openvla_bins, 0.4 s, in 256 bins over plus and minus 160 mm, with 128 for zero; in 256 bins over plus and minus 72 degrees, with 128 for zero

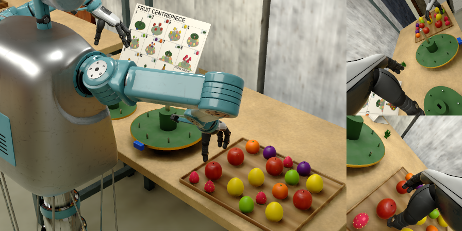R 126 108 1643, 2 86 50, 60 -41 69, 76, tips 15 1 124, 21 92 126, 4 92 125. L -226 -265 1947, 2 86 51, -98 -8 18, 96, tips 15 12 123, 21 -106 124, 4 -106 125. Base. Camera 1897, -2 -86 -51

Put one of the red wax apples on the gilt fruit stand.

128 156 146 128 128 128 203 128 128 128 128 128 128 128 128 128 128 128 128 128 128 128 255 128 128 128 128 128 128 128 128 128 128 128 128
